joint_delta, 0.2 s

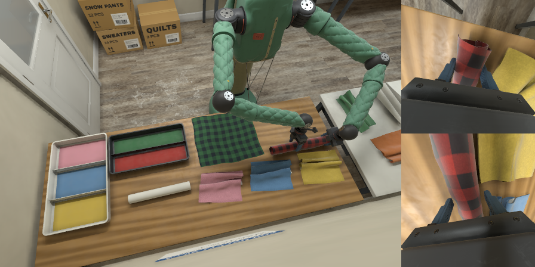R joints 88 19 -108 98 -115 69 -3, 790 81 43, 32 0 -95, 95 1 32, 72. L joints 76 47 -90 91 88 -89 135, 794 293 36, -21 0 -98, 98 1 -21, 53. Torso joints 684. Base. Camera 1163 -615 1272, -42 9 -90, 20 98 1

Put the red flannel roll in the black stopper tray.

R497473489509415503567500 L500499500499500500500496 B500500500
